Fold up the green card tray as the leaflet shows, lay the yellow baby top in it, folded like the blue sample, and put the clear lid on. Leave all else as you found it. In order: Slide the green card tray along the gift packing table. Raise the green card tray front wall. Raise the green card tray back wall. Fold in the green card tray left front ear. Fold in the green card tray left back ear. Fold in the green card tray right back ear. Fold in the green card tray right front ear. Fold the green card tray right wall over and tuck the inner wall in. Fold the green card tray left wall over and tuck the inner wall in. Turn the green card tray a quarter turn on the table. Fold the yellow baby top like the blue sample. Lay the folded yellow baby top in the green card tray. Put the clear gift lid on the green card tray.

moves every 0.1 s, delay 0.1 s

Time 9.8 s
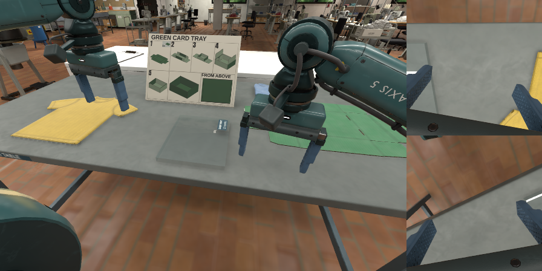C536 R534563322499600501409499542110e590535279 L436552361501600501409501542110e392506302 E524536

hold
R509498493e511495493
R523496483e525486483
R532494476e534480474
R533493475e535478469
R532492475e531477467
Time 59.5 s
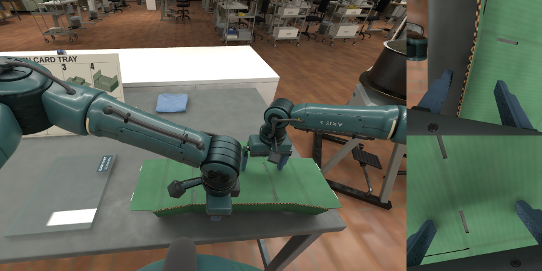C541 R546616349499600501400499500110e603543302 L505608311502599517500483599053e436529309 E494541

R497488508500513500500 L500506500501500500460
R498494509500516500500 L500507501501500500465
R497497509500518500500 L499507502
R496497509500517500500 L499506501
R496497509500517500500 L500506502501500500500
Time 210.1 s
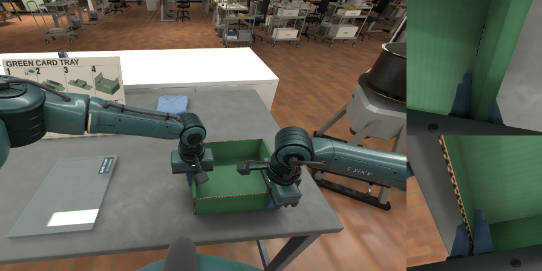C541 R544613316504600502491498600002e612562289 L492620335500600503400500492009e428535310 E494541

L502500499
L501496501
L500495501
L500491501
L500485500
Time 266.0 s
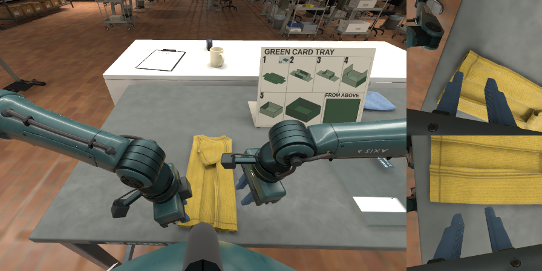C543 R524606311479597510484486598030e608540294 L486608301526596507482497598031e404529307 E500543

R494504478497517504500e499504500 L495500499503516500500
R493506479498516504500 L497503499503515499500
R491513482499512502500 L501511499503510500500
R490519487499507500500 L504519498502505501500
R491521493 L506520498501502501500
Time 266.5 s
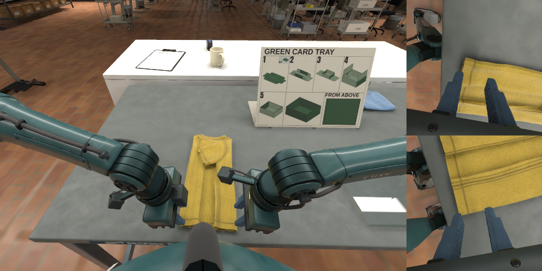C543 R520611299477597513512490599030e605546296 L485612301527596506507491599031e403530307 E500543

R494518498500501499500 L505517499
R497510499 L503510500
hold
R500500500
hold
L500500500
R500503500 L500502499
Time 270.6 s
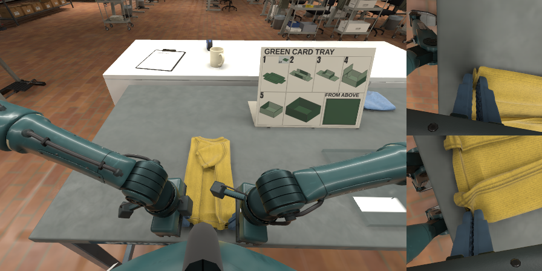C543 R518617298478597513513489599002e603550297 L487618300526596507508490599007e406535308 E500543

R501479504498499500500 L500480504498500500497e497481498
R501476507498499500500 L500476506498500500500
R501476512498500500500 L501476511498501500500
R501477515498500500500 L502477515497501500500
R501478518497499500500 L502478519497501500500
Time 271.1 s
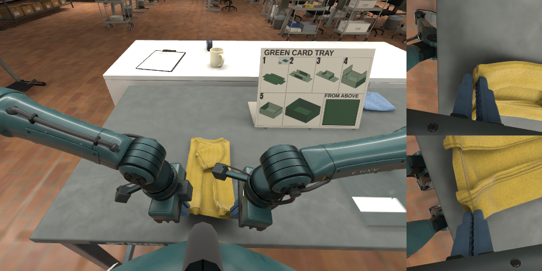C543 R519607302478597510512492599002e604545297 L487608304527596504509494599007e404528307 E500543

R502480518 L501481519
R501488512499500500500 L501488512499500500500
R500496504
R500500500
L500501500
R500500501 L500500501
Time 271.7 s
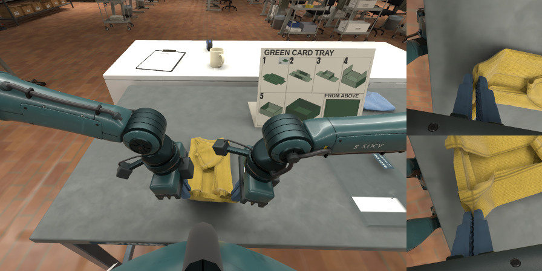C543 R519601308478597508512495599002e605540297 L488602310527596501509496600007e404524306 E500543

R500497507499500500500 L499496506
R500492514 L499492513499500500500
R500490521499499500500 L500490521498501501500
R501489524498499500500e498492502 L501490525498501501500e502499501
R502490527e497492502 L501490526498501500500e506498502
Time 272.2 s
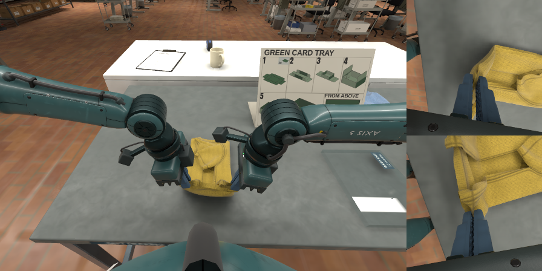C543 R519596316477597505511497599002e604537297 L488597318526597499510499600007e404523306 E500543

R502492528498500501500 L501491527498500500500
R501494529 L501493529499500500500
R500496529498500500500 L501495529498500500500
R500497530498499500500 L500496530498501500500
R500498531 L500498531
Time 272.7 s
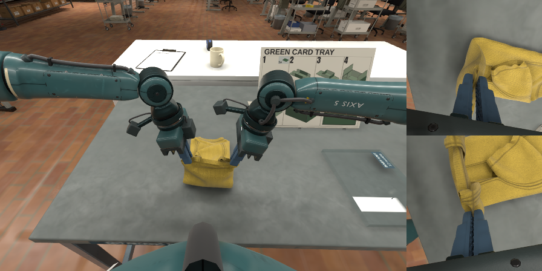C543 R520593332476597501510501599002e600536300 L488593334526596495511503599007e408524308 E500543

R500500531499500500500 L502501531499500500500
R500502530498500500500 L502504529498500501500e517505508
R501505529 L502505529498501500500e518505508
R501507528499499500500 L501506528
R501508527498499500500 L500508526499500500500
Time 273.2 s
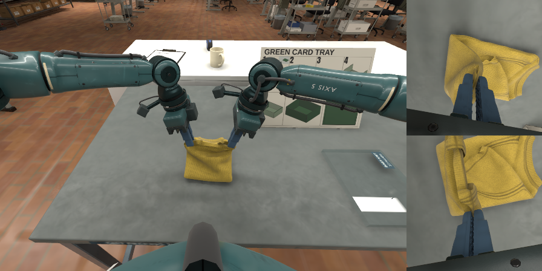C543 R520594346476597499509504599002e595537304 L489595348526596492512506599007e415527311 E500543

R501509526498500500500 L500509526498500501500
R502510524499500500500 L501511524
R502512522499500500500 L501513522499501500500
R501514520498500500500 L500514520499501500500
R500515518 L500515518498500500500
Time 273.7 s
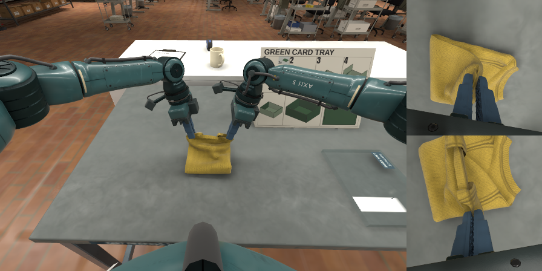C543 R521600360476597495509508599002e586541308 L489601361525596488513509599007e424534315 E500543

R501515514499499500500 L501515516498500500500
R501514512499499500500 L501514513
R500512508499500500500 L500512509
R500510505499500500500 L499509506499500501500
L500505502
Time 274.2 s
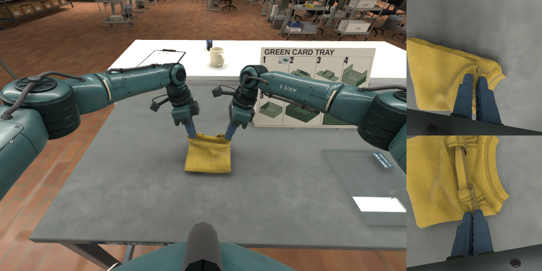C543 R522608366476597492507511599002e578546311 L490608368525596485513512598007e435542316 E500543

R501501501
hold
hold
R500507504502501500500 L501507505503500500500
R500514508505502500500 L501513509506499499500
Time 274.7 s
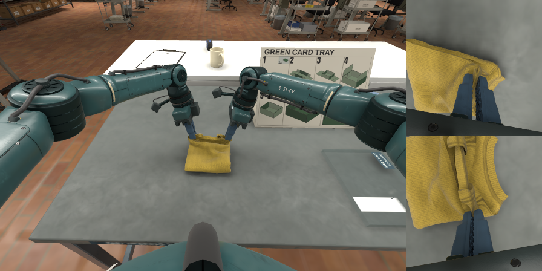C543 R522608367476597492508510599002e578546311 L490609369524596485513512599007e436542316 E500543

R500517508507502499500 L501515508507498499500e496501500
R500513507508502499500 L500512507507498499500e493498499
R500507504506501500500 L500506504505499500500e494501499
L500502501502499500500e497500500
R500500500 Le499499500
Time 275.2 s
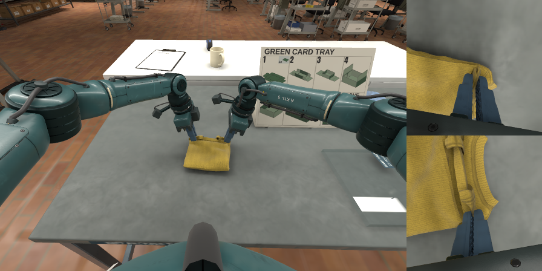C543 R522614370477597503511499599002e579548310 L490614372526597496510501599007e434543316 E500543

hold
hold
R500501500502500500528 L499501500502500500523
R500501500504501499500 L499502500504499500500
R501502500505502499500 L500502501506499500500
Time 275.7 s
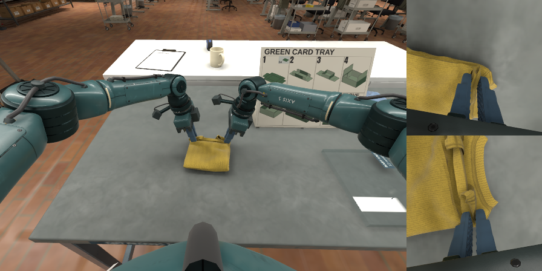C543 R522614370477597505511497599011e580548310 L490615372526597499510499600015e433543316 E500543

R501502502506502499500 L501502502506499499500
R501503504507502500500 L501502504507498499500
R500502507506501500500e503496499 L501502507507498499500
R501502510505501500500 L501501510506499499500
R501501513505501499500 L501502512504499500500
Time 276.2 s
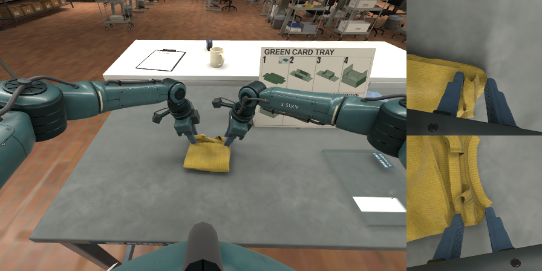C543 R522615372478596517513486598030e583548309 L491616374527596511507487599030e429542315 E500543

R502502515 L501502514502499500500
R502501516 L502501516
R501501517 L501500517
R501500516 L502499516
R501496514 L502495514
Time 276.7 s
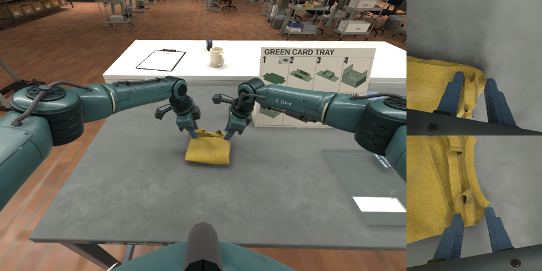C543 R523616381479596520514483598030e577548311 L491616383527595514506484599030e437545316 E500543

R500492512 L502491511
R500484508 L500484507
R500480503 L499481504
R501485501 L499486502
hold
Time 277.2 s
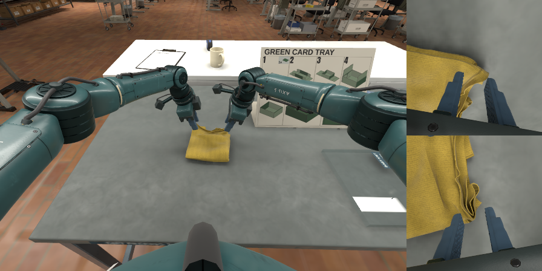C543 R524609385479596520514483597030e575545312 L492609387527595514506484599030e440543316 E500543

hold
hold
hold
R499497494501500500505 L499496494501500500505
R498493487 L498493487e478485499
R497492478502501500500 L496492478502500500500
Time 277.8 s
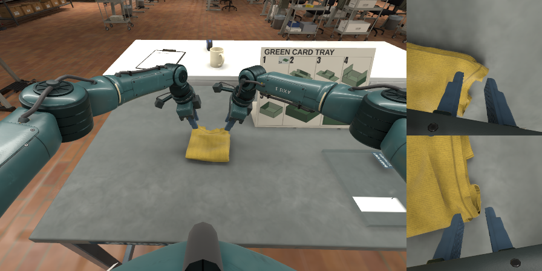C543 R523608383479596521514482597034e576545311 L492609385527595514506484598033e438542316 E500543

R495495471502501500500 L495495471503499500500
R495498467503501499500 L495498468503499500500
R496500467503501499500 L497500468502500500500
R496502467502501499500 L498501467502500501500
R495502468502500499500 L498502467502499501500e483487494
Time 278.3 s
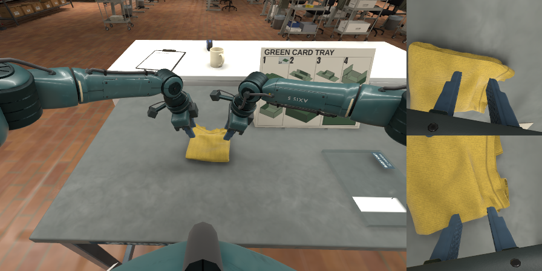C543 R521606368481595526515477596035e588541308 L489606371527594519505479598035e421533314 E500543

R495505470 L498506470502499500500e487490495
R497510474501500500500 L498511474501500500500e490495496
R498514482 L499514482
R499515489 L499514490
R500509495 L500509495500500500500
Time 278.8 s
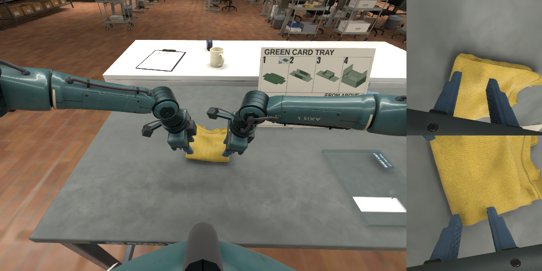C543 R519610354482594529516474595035e593542305 L488610357526594523504475597035e414529312 E500543

R500503498 L500504498
hold
hold
hold
hold
R499505497 L499504496
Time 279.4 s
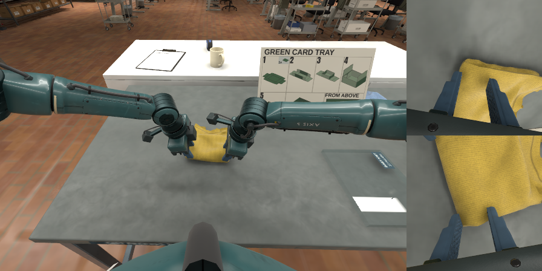C543 R519612353482594528516474595035e593543305 L488613355526594523504475597035e414531311 E500543

R498509493 L499508493
R498512494 L499511495
R499512498 L500511498
R500511500 L500511501
R501509501 L500509502
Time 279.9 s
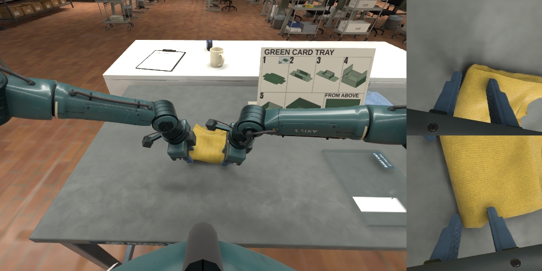C543 R518617351482594528516474595035e593545305 L488617353526594523504475597035e414533312 E500543

hold
L500504501
hold
hold
R501505501500501499491 L500504501500500500491
hold
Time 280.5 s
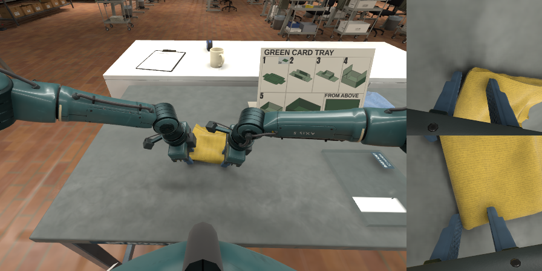C543 R518618351481594528516474595035e592546305 L488618354526594523504475597035e414534312 E500543

R501505501500500500500
L500502502500500500491
hold
L500502501500500500492
R501504503501500500491
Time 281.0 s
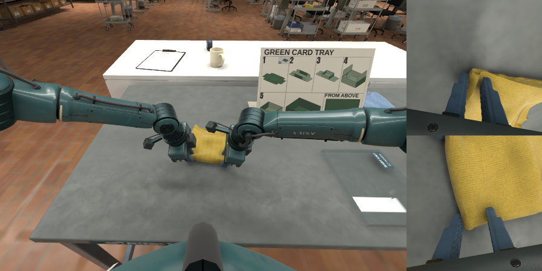C543 R518618351482594528516475596027e592546305 L488619354526594522504476597018e415534312 E500543

L500502500500500500495
R500503502501500500492
L500502500500500500497
R500503499500500499494
L500502500499500500497
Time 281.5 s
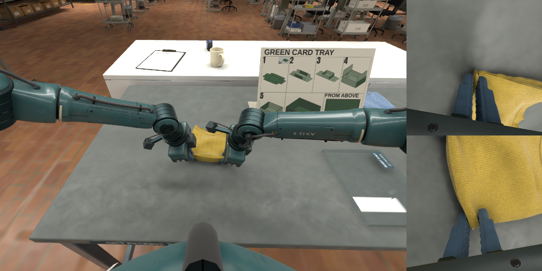C543 R518618352482594529516473595012e592546305 L488619354526594523504475597006e414534312 E500543

R500504499499500500495
hold
hold
hold
R501503499499500500496
hold
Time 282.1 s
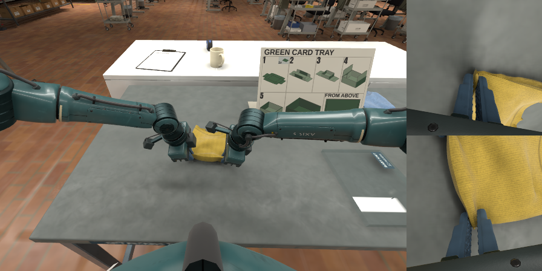C543 R518618351482594530516473595009e592546305 L488619354526594523504475597006e414534312 E500543

hold
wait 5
R500500501499499499500 L500499500500499500500
R500496502 L499495500500498500500
R500490504499498500500 L499490501500498500500
R499485506500497500500 L499485502500497500500e500488499
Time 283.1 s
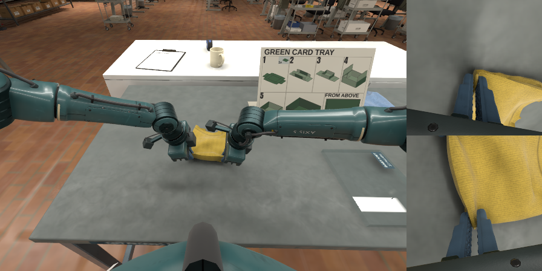C543 R518617352482594529515474595009e592546305 L487617354526594523503475597006e414533312 E500543

R499482507500496500500e498489502 L499482502500497500500
R498481506500496500500e498487502 L499482502500497500500
R498480507500497500500 L499481503499497500500
R499479507500497500500 L499479505500497500500
R500476507 L499476506500498500500
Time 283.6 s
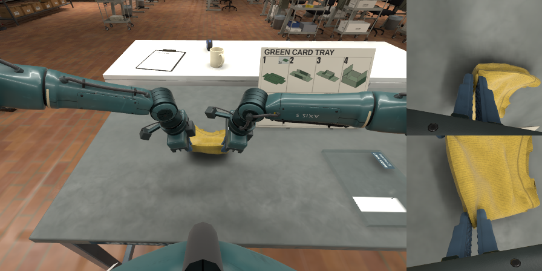C543 R517605356480594527508474596009e592539305 L487606356524594525497475597006e413526311 E500543

R501475507 L500475506
R500473508 L501473506
R500472507 L500472506
R500469506 L500470506
R500467504 L500469505e502485497
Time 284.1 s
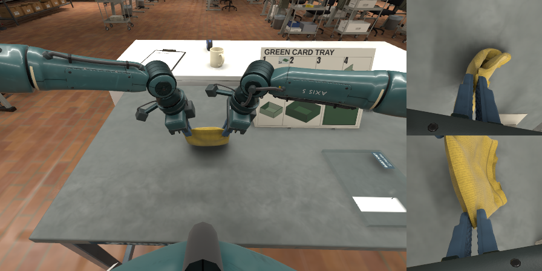C543 R518590360479594527508474596009e592533306 L487591359524594525496476597006e412521309 E500543

R500468501 L500467503
R500468498501500500500 L499466499501500500500
R499468496 L498466496502499500500
R499469494502500499500 L499468492
R499470491502500499500e502482495 L499469490502500500500e495482491
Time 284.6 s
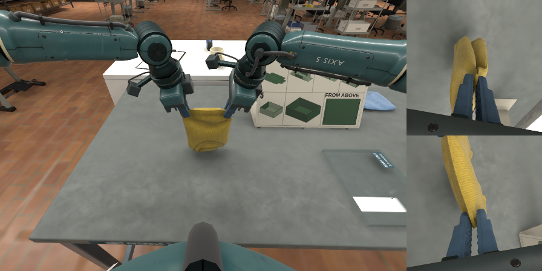C543 R517574359480594528508473596009e592527305 L487575358524593527495474596006e411514307 E500543

R499469488502500500500e504482494 L498470488502500500500
R499472485502500500500e504484494 L498473485502499500500
R498475482502500500500 L498476483
R497479480 L498479482502500501500
R498482479501501500500 L498482480
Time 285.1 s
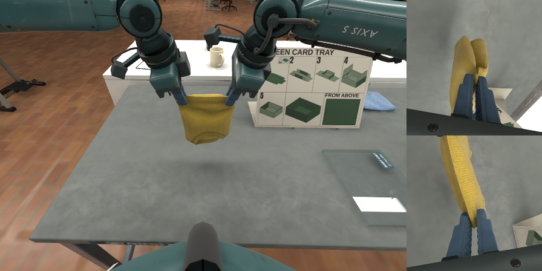C543 R516559351480592532508469595009e594518302 L486560351524592530494471595006e407505301 E500543

R499486479 L498486479501499500500
R499489478501500500500 L498488478501499500500
R498490477 L498490476501500500500
R498492477501500500500 L499492475501500500500
R498495481501500500500 L499494480e495492491
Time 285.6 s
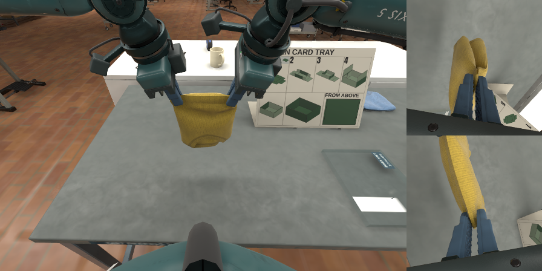C543 R515553339480592534509467594009e596514299 L484553338523592532494468595006e403501296 E500543

R499497486 L499496486501500500500e496493492
R499498493 L499498493
L500500498500500500500
R500500500 L500500500
hold
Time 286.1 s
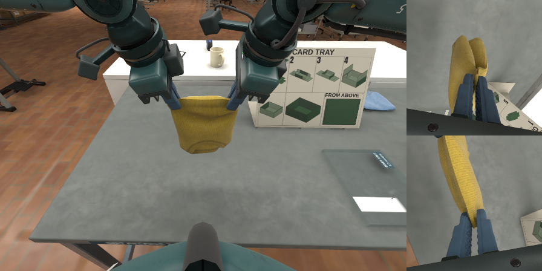C543 R515551334480592535509467594009e597512297 L484552333523591533494467594006e401498293 E500543

hold
hold
hold
R500500500501500500500
hold
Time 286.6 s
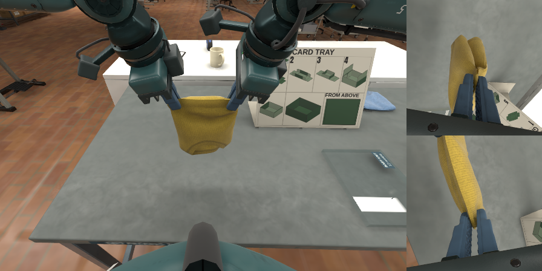C543 R515551334480592535509466594009e597512297 L484552333523591533494467594006e401498293 E500543

hold
hold
hold
hold
hold
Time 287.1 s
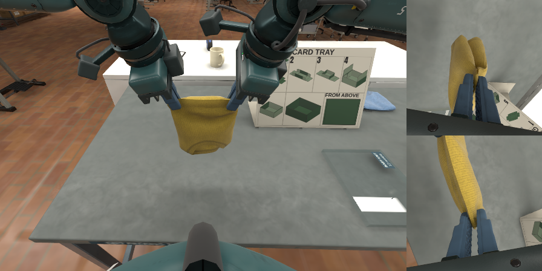C543 R515551334480591535509466593009e597512297 L484552333523591533494467594006e401498293 E500543

hold
hold
hold
hold
B500498500
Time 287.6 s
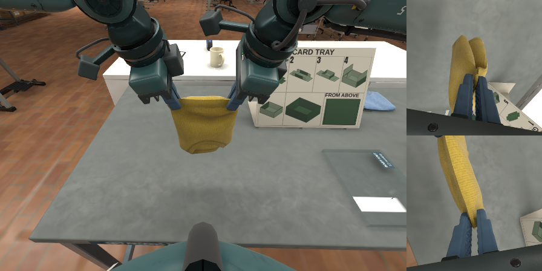C543 R515551334480591535509466593009e597512297 L484552333523591533494467594006e401498293 E500543

B500495500
B499493500
B499491500
B499490500
B499487500
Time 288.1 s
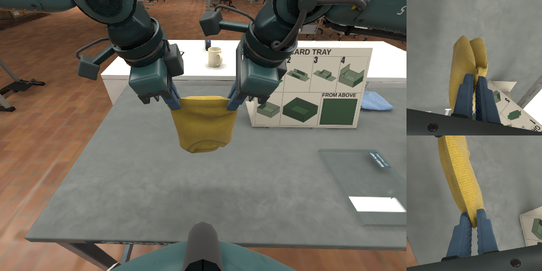C543 R515551334480591535509466593009e597512297 L484552333523591533494467594006e401498293 E500543

B499485500
B499483500
B499482500
B498479500
B498478499
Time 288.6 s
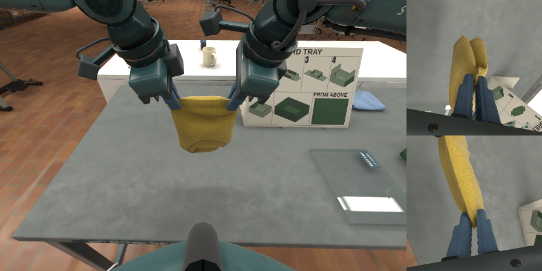C543 R515551334480591535509466593009e596512297 L484552333523591533494467594006e400498293 E500543

B498476499
B498474500
B498472500
B498470500
B497469500
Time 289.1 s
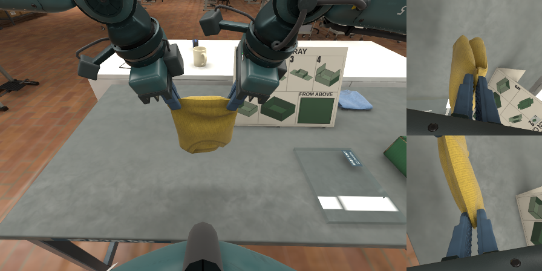C543 R515551334480591535509466593009e597512297 L484552333523591533494467594006e401498293 E500543

B497468500
B497467499
B497466499
B497465500
B497463500
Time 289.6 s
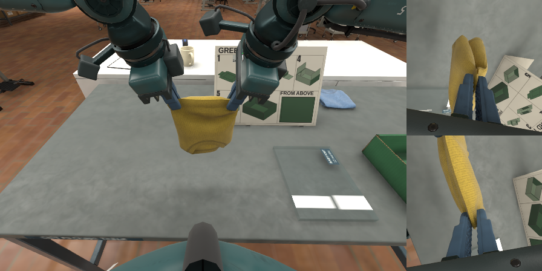C543 R515551334480591535509466594009e595512297 L484552333523591533494467594006e399498293 E500543

B497462500
B497461500
B497461500
B497461499
B497460499
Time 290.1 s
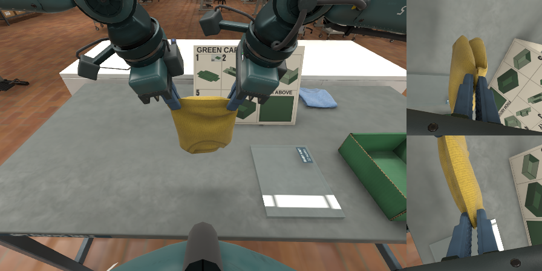C543 R515551334480591535509466593009e595512297 L484552333523591533494467594006e399498293 E500543

B497459500
B497459500
B497459500
B497460500
B496459500
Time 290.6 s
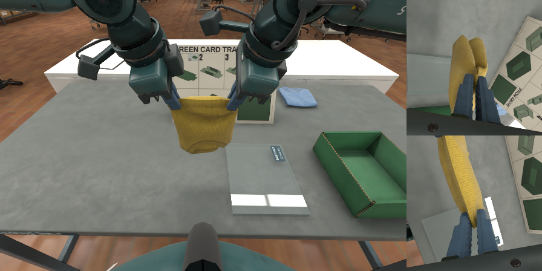C543 R515551334480591535509466593009e597512297 L484552333523591533494467594006e401498293 E500543

B496459499
B497459499
B497460500
B497461500
B497461500
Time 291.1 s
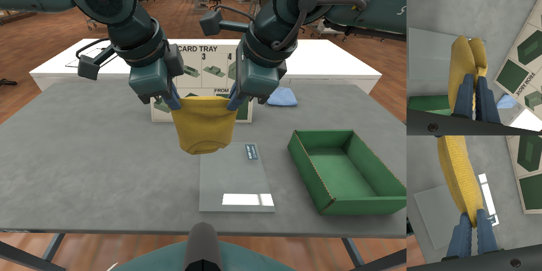C543 R515551334480591535509466594009e595512297 L484552333523591533494467594006e399498293 E500543

B497462499
B497463499
B497464500
B497465500
B497466500
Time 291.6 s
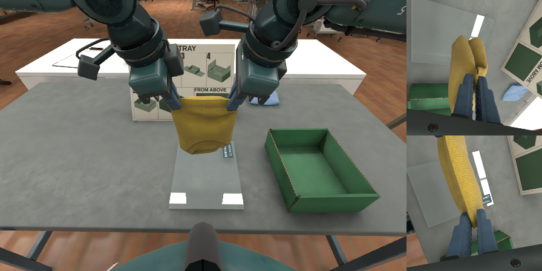C543 R515551334480591535509466593009e597512297 L484552333523591533494467594006e401498293 E500543

B497467500
B498469500
B498470499
B498472499
B498473500
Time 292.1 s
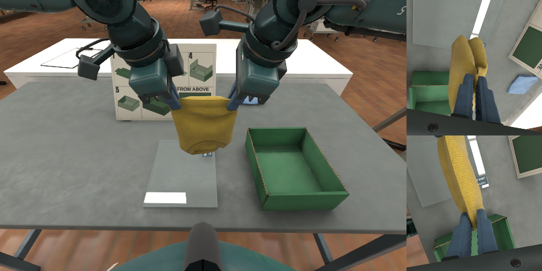C543 R515551334480591535509466594009e595512297 L484552333523591533494467594006e399498293 E500543

B498475500
B498477500
B498479500
B498480500
B498482500
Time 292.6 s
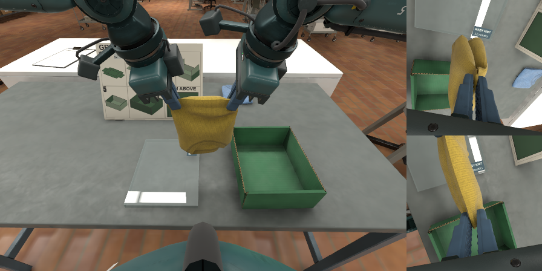C543 R515551334480591535509466593009e596512297 L484552333523591533494467594006e400498293 E500543

B499485500
B499487500
B499489500
B499490500
B500492500
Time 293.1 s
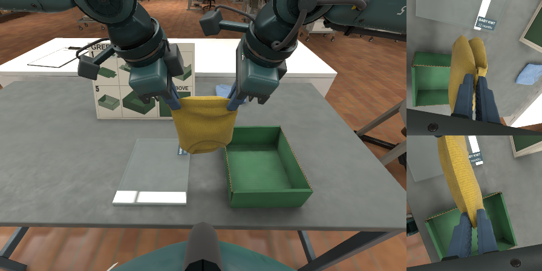C543 R515551334480591535509466593009e597512297 L484552333523591533494467594006e401498293 E500543

B500494500
hold
hold
hold
hold
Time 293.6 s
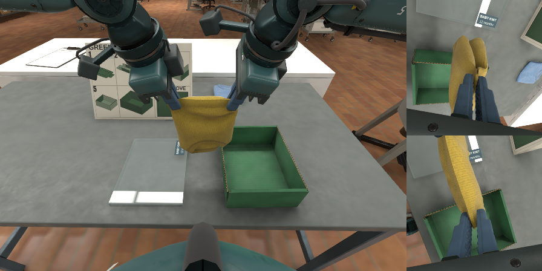C543 R515551334480591535509466593009e597512297 L484552333523591533494467594006e401498293 E500543

hold
hold
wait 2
R501500500 L501500500
R506500499 L506500498
R513500497499499499500 L514500497499500500500
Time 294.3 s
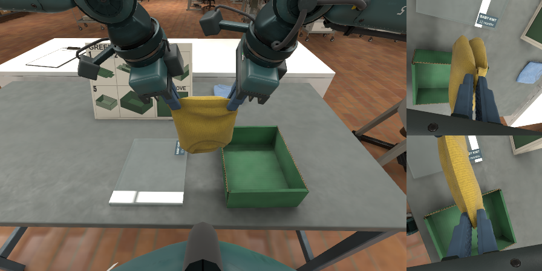C543 R515551334480591535509466593009e597512297 L484552333523591533494467594006e401498293 E500543

R522500495498498499500 L523500495498499501500
R528500494498498499500 L529500494498499501500
R532499494498499499500 L532500493498499501500
R533499493497499499500 L532500493498499500500e531492508
R532499493497498499500 L532500493498500500500e531492507
